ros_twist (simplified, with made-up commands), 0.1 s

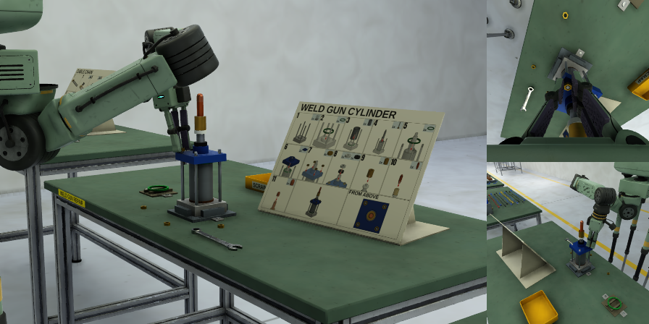R 628 104 172, 11 -10 -99, 87 48 5, 13. Base. Camera -196 -1355 408, 56 81 -17, 82 -57 0

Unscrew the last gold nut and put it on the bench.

twist: {linear: {x: -0.009, y: -0.006, z: 0.003}, angular: {x: -0.18, y: 0.18, z: 1.53}}
gripper: {position: 0.010}
cmd_vel: {linear: {x: 0.000, y: 0.000}, angular: {z: 0.00}}
